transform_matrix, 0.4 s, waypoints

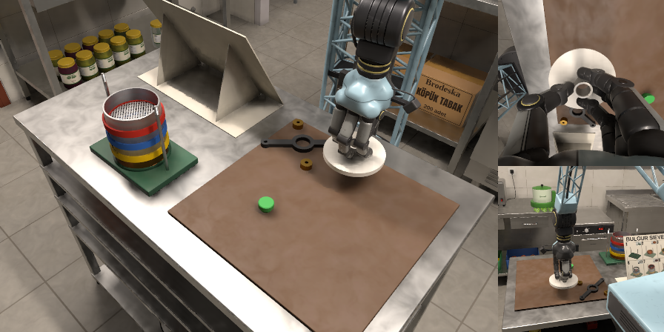R 609 197 107, 0 0 -100, 98 -18 0, 29, tips 0 -23 175, 30 2 175, 0 29 179, -30 2 175. Base. Camera 1326 393 718, -60 -40 -69, -55 84 -1
matrix: 0.176 0.984 0.003 0.609 0.984 -0.176 0.004 0.197 0.004 0.002 -1.000 0.107; gripper: 0.029; thumb: 0.000 -0.023 0.175; index: 0.030 0.002 0.175; middle: 0.000 0.029 0.179; ring: -0.030 0.002 0.175
base: 0.000 0.000 0.000

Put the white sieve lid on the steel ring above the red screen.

matrix: 0.176 0.984 -0.002 0.637 0.984 -0.176 0.001 0.157 0.001 -0.002 -1.000 0.164; gripper: 0.015; thumb: 0.000 -0.016 0.171; index: 0.030 0.003 0.175; middle: 0.000 0.016 0.176; ring: -0.030 0.003 0.175
